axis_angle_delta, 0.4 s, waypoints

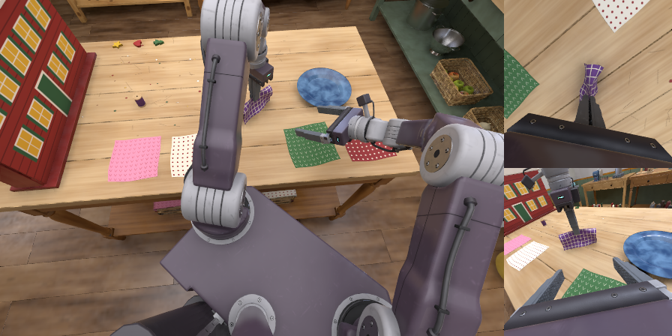R 468 194 93, 3 85 -53, 100 -3 0, 110. L 448 409 72, 1 0 -100, 8 100 0, 2. Camera -9 42 698, 34 28 -90, 64 -77 0

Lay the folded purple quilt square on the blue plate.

right position: 0.0 0.0 0.0
left position: 0.0 0.5 0.5; rotation: 0.27 -0.23 0.94 0.2; gripper: 0.3
